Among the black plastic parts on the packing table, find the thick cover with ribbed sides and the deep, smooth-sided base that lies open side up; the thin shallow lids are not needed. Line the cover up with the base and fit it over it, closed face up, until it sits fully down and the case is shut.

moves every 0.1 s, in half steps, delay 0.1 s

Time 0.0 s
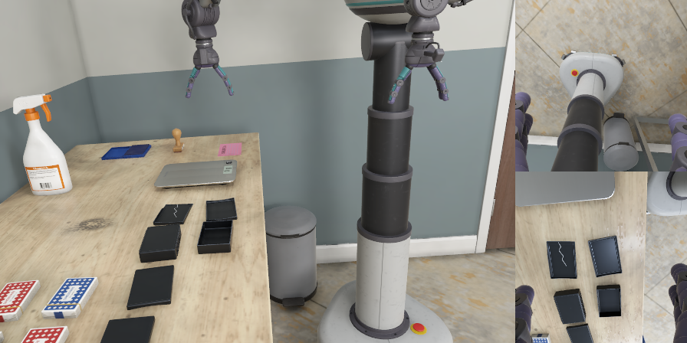C522 R469541480500600501600500502083t500450596i508549597m492549597e503461457 L573542441499600500400499499083t500550596i508451597m492451597e625482445

hold
R498500495498512499500
R493500484495528496500
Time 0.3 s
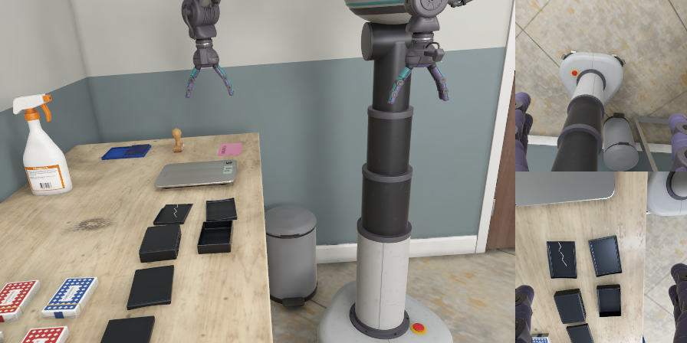C522 R468541479500600500600500498083t500450596i508549597m492549597e503461457 L573542441499600500400499499083t500550596i508451597m492451597e625482445

R489500474491548494500
R484500464488566491500
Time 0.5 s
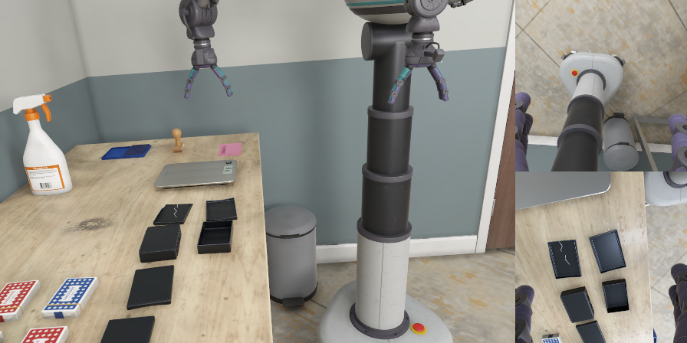C522 R467541477502600497598498482083t500450596i508549597m492549597e502462457 L573542441499600501400499499083t500550596i508451597m492451597e625482445

R481500456487578490500
R480500453487582490500
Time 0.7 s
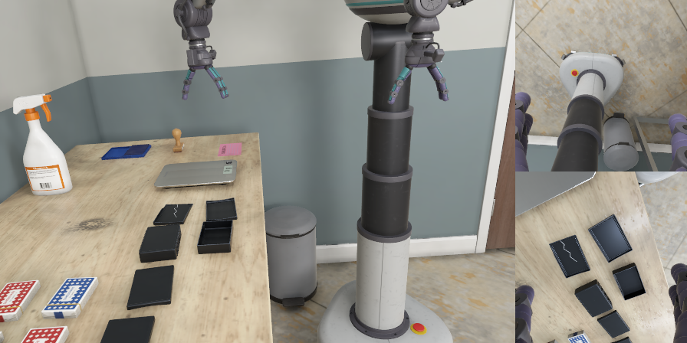C522 R465541472503600491589493455083t500450596i508549597m492549597e502463457 L573542441499600501400499499083t500550596i508451597m492451597e625482445

R480502453487584490500
R478502453487584489500
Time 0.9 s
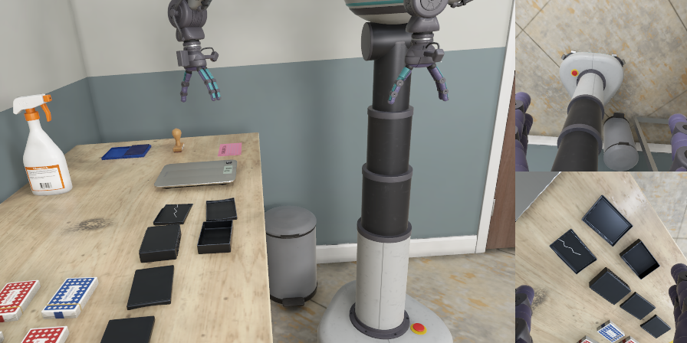C522 R462542467503599486571488431083t500450596i508549597m492549597e501464457 L573542441499600501400499499083t500550596i508451597m492451597e625482445

R479502451487584484500
R479504451487584478500
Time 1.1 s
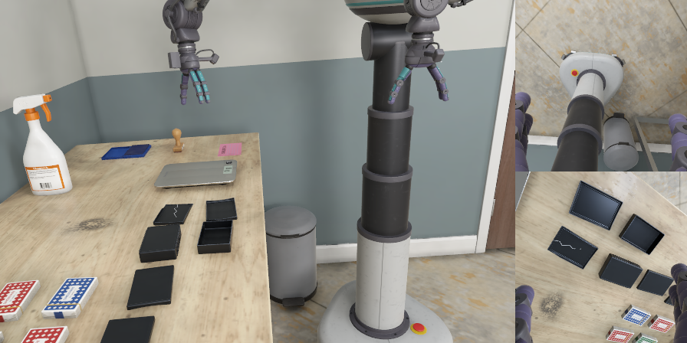C522 R460542462503598480546481413083t500450596i508549597m492549597e501465457 L573542441499600501400499499083t500550596i508451597m492451597e625482445

R479504451486582475500
R479502451486580475500
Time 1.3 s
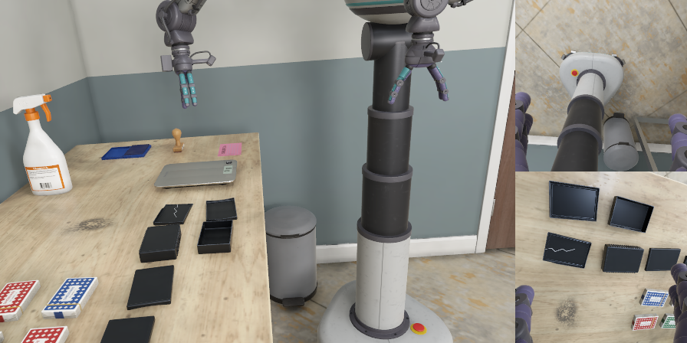C522 R457543456505596473516473405083t500450596i508549597m492549597e499467458 L573542441499600501400499499083t500550596i508451597m492451597e625482445

R480502453487580473500
R481502456487582473500
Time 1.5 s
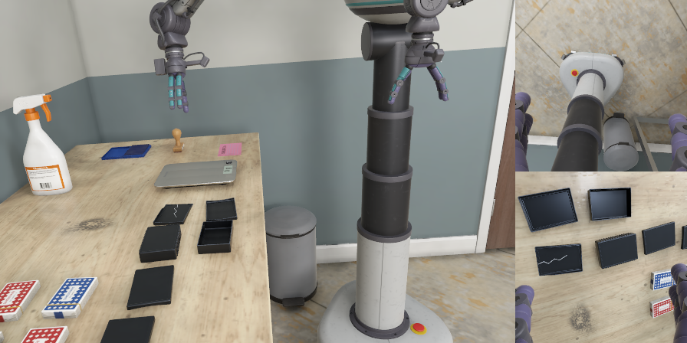C522 R455543451506594467485468406083t500450596i508549597m492549597e498468458 L573542441499600501400499499083t500550596i508451597m492451597e625482445

R482500454488580470500
R480500451491578464500
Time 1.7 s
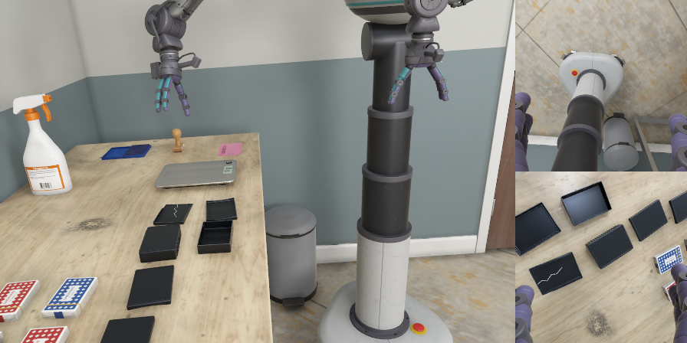C522 R453543447505592461455467417083t500450596i508549597m492549597e496470459 L573542441499600501400499499083t500550596i508451597m492451597e625482445

R480500451490576460500
R478502453488576459500
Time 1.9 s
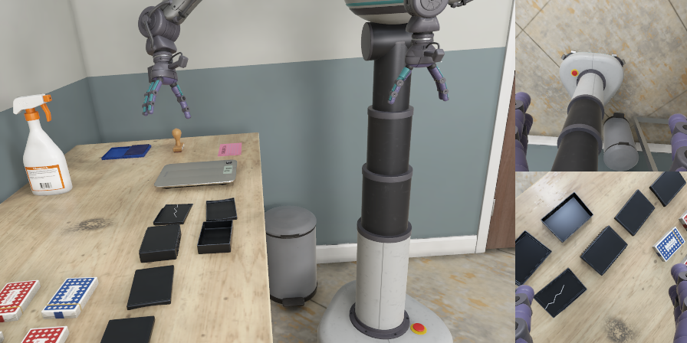C522 R451543441507590456429473434083t500450596i508549597m492549597e495472460 L573542441499600501400499499083t500550596i508451597m492451597e625482445

R477502454488572459500
R479500455489570461500
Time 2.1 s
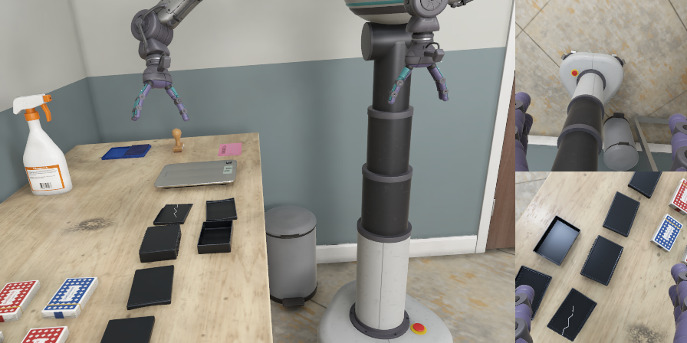C522 R448544436508586450411483457083t500450596i508549597m492549597e492476462 L573542441499600501400499499083t500550596i508451597m492451597e625482445

R482500463492560467500
R487500473492544476500
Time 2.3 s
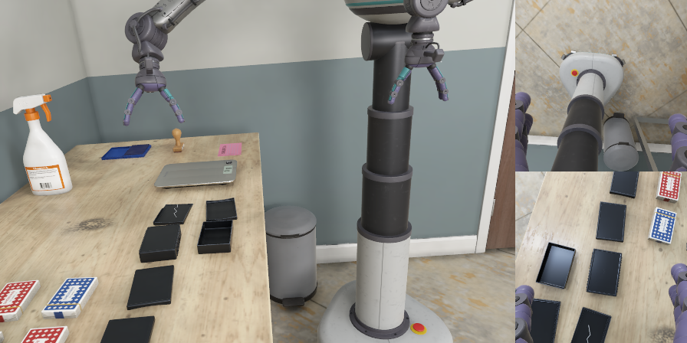C522 R447544432506584446402494479083t500450596i508549597m492549597e491478463 L573542441499600501400499499083t500550596i508451597m492451597e625482445

R493500484495526485500
R498500495498512493500
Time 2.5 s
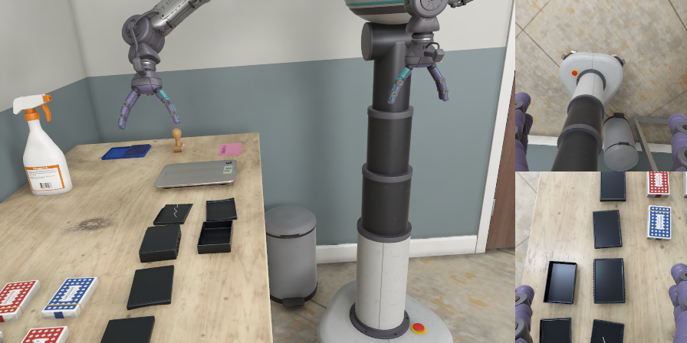C522 R446544430506582443401500490083t500450596i508549597m492549597e491479463 L573542441499600501400499499083t500550596i508451597m492451597e625482445

hold
hold
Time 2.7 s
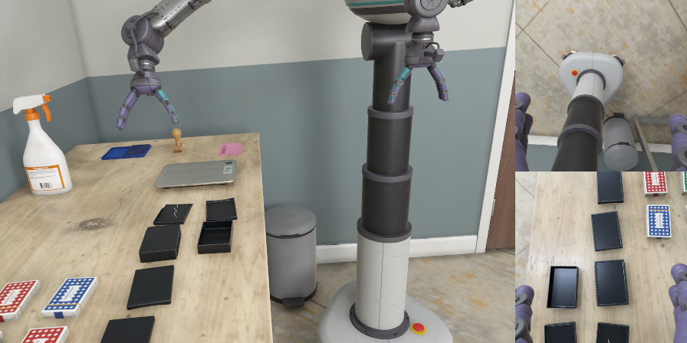C522 R446544430506582443400501491083t500450596i508549597m492549597e491480463 L573542441499600501400499499083t500550596i508451597m492451597e625482445

R500500500
R500504500e499502502 L502506501e500506500
R500516500e499512502 L502516501e500516500
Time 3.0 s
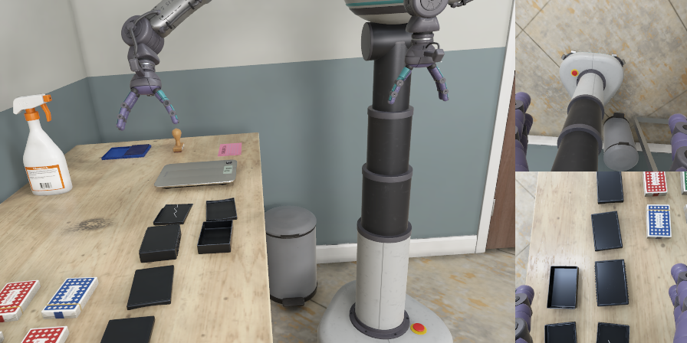C522 R446544430506582443400501491083t500450596i508549597m492549597e491480464 L573542441499600501400499499083t500550596i508451597m492451597e625482445

R500526500e500524500 L500526500e500528500
R500536500e500536500 L500536500e498536499
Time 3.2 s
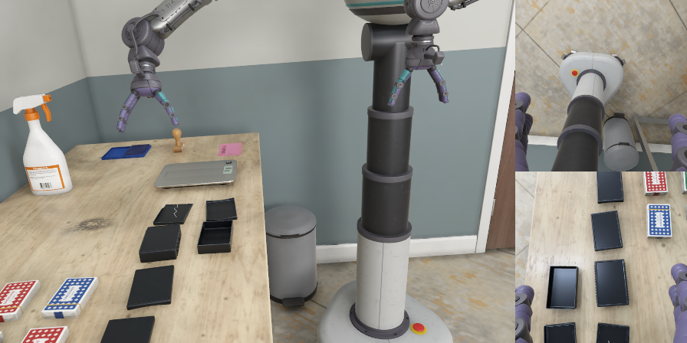C522 R446546430505582443400500491083t500450596i508549597m492549597e490483464 L573544441500600501400500499083t500550596i508451597m492451597e625485445

R500546500e500544500 L500546500e498542499
R500552500e500550500 L499552502e498548499
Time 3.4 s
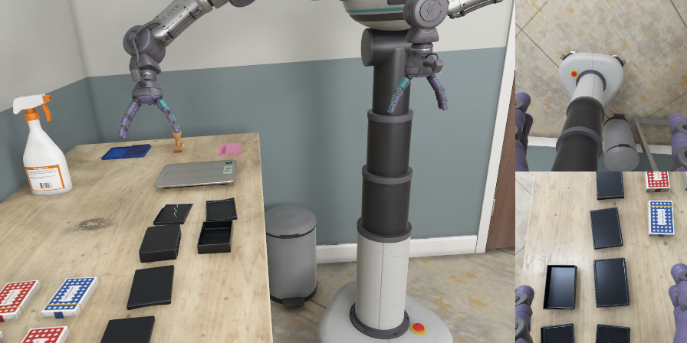C522 R446551430505582443400500491083t500450596i508549597m492549597e490488464 L573549441500600501400500499083t500550596i508451597m492451597e625490445

R502550501e500548500 L499548502e500548500
R502546501e500546500 L500546500e500548500
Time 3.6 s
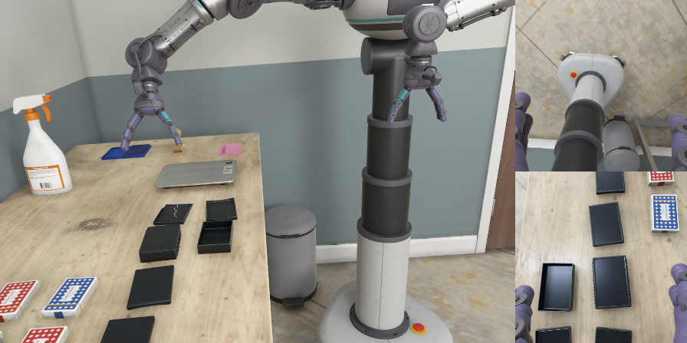C522 R446557430505582443400500491083t500450596i508549597m492549597e490493464 L573555441499600501400499499083t500550596i508451597m492451597e624495445

R500542500e501544498 L500544500e500546500
R500542500e501544498 L500542500e500544500
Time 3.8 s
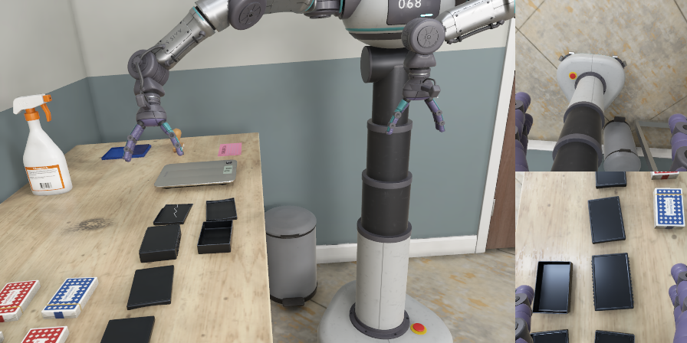C522 R446562430506582443400501491083t500450596i508549597m492549597e490498464 L573560441499600501400499499083t500550596i508451597m492451597e624500445

R500546500e500546500 L500544500e500546500
R500546500e500546500 L502546501e500546500
